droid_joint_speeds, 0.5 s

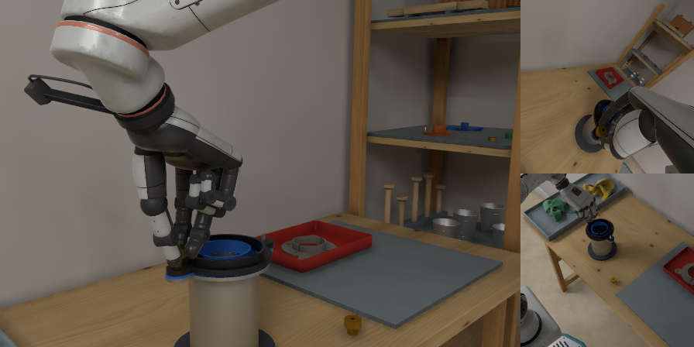R joints -38 23 89 -68 99 85, 587 229 189, 2 -3 -100, 39 -92 4, 12, tips 17 49 176, 35 87 179, 9 78 176, -15 61 79, -31 59 72. Torso joints 505. Base. Camera 27 574 404, 74 -64 -18, -65 -76 0

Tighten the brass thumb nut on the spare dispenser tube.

[0.06, 0.31, -0.48, -0.15, 0.75, 0.08, 0.93, -0.017, -0.055, 0.018, 0.009, 0.040, 0.014, 0.001, 0.015, 0.006, 0.000, 0.000, 0.000, 0.000, 0.000, 0.000, 0.000, 0.000, 0.000, 0.000]
